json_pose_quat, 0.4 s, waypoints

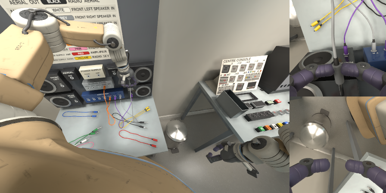R 314 -215 169, 11 18 -98, -84 54 0, 20, tips 0 -19 130, 0 18 131. L 452 314 260, 14 -5 -99, -46 88 -11, 6, tips 0 11 128, 0 -11 128. Base. Head 26 50. Camera 87 34 711, 57 28 -77, 43 -90 0
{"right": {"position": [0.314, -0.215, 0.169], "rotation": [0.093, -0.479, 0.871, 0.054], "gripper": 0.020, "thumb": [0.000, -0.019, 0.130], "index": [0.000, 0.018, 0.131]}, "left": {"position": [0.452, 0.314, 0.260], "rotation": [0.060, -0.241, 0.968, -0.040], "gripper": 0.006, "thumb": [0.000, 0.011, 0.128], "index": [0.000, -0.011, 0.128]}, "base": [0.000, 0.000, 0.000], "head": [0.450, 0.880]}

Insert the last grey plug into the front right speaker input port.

{"left": {"position": [0.457, 0.319, 0.261], "rotation": [0.054, -0.241, 0.968, -0.043], "gripper": 0.000, "thumb": [0.000, -0.003, 0.119], "index": [0.000, 0.009, 0.116]}}
